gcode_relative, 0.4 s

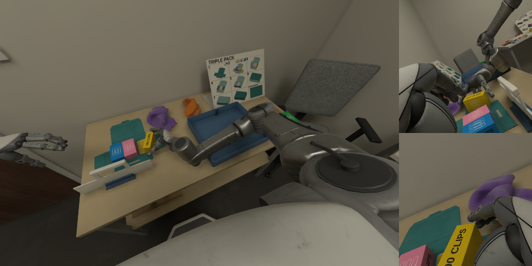R 576 66 40, 26 81 -53, 95 -30 0, 104, tips 8 -17 131, 26 125 129, 6 128 133, -11 47 60. L 547 401 152, -12 -50 -86, -10 86 -49, 104, tips 9 10 133, 25 -112 135, 6 -112 136, -11 -113 131. Base. Camera 127 -25 587, 59 -23 -78, -36 -93 0

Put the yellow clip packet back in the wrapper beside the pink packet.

T1 G91 G1 X-1.4 Y-3.2 Z11.8 A-9.4 B3.2 C-0.3 S103.7
